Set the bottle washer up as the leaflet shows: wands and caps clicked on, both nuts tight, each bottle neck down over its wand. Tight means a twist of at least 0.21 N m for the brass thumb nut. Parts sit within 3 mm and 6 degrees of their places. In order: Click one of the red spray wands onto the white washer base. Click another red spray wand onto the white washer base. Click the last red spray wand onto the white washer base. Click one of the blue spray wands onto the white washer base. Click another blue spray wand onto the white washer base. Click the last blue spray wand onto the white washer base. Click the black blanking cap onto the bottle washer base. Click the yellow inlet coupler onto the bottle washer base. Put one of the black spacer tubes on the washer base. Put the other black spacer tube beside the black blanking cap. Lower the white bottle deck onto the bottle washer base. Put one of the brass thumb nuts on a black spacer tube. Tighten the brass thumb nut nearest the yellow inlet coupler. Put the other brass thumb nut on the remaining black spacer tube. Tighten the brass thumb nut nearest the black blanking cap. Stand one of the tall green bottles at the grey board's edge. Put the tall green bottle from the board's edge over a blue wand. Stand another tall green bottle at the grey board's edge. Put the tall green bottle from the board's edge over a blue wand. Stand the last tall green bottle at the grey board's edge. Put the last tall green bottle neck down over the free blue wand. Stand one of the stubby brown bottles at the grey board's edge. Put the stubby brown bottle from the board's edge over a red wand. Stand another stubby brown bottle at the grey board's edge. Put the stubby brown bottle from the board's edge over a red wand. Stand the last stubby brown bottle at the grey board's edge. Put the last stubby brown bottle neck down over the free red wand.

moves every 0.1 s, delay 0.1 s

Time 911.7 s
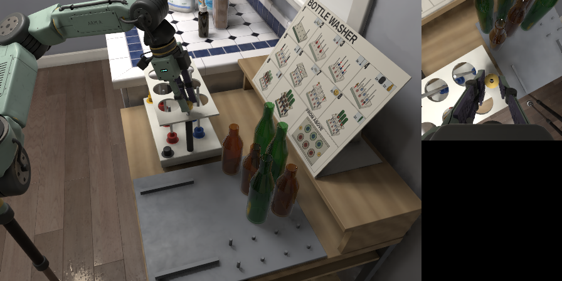C545 R489639430529596493477500403027e386606451

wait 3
R501499500
R501498499
R500499499
R499503500
R499505501
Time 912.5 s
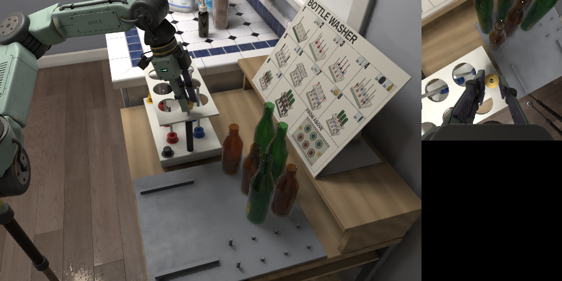C545 R489639430529596493477500403027e386606451

R500506500
R500500500
hold
hold
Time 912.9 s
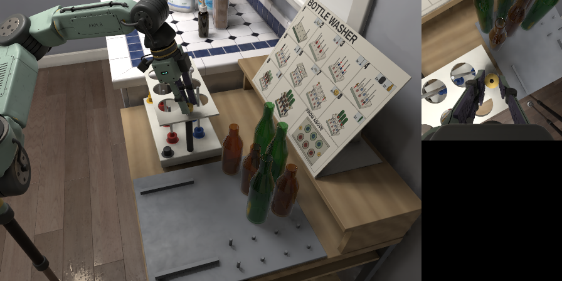C545 R489640430529596493477500403027e386606451

hold
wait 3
R499501500
R499503500
hold
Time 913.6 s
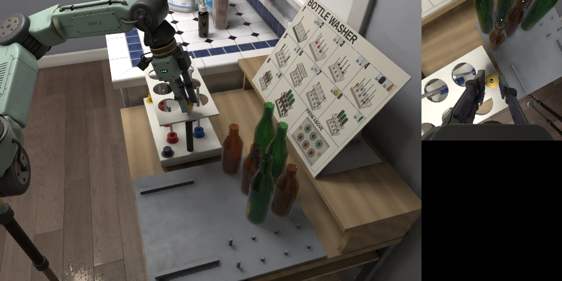C545 R489640430529595494477500403027e386607451

R500503500
R500502500
hold
R499502500
